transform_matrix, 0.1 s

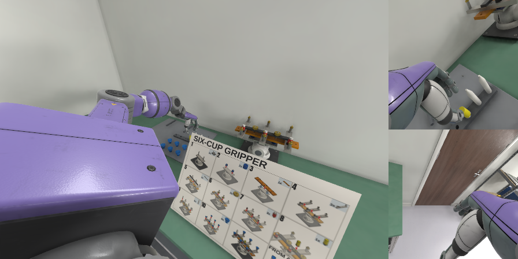R 380 -438 476, 0 0 -100, 98 -18 0, 96, tips 15 -12 123, 21 106 124, 4 106 125, -13 107 122. L 415 684 99, 3 0 -100, -97 -22 -3, 34, tips 15 -22 125, 24 -71 125, 7 -72 125, -10 -40 66. Base. Head 63 32. Camera 127 80 517, 39 76 -52, 89 -45 0
right matrix: 0.176 0.984 -0.001 0.380 0.984 -0.176 -0.001 -0.438 -0.001 0.000 -1.000 0.476; gripper: 0.096; thumb: 0.015 -0.012 0.123; index: 0.021 0.106 0.124; middle: 0.004 0.106 0.125; ring: -0.013 0.107 0.122
left matrix: 0.221 -0.975 0.027 0.415 -0.975 -0.221 0.004 0.684 0.002 -0.027 -1.000 0.099; gripper: 0.034; thumb: 0.015 -0.022 0.125; index: 0.024 -0.071 0.125; middle: 0.007 -0.072 0.125; ring: -0.010 -0.040 0.066
base: 0.000 0.000 0.000
head: 1.101 0.550

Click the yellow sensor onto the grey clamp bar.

right matrix: 0.176 0.984 -0.001 0.380 0.984 -0.176 -0.001 -0.438 -0.002 -0.001 -1.000 0.475
left matrix: 0.222 -0.975 0.028 0.411 -0.975 -0.222 0.007 0.688 -0.001 -0.029 -1.000 0.096; thumb: 0.015 -0.022 0.124; ring: -0.010 -0.040 0.065
head: 1.099 0.550
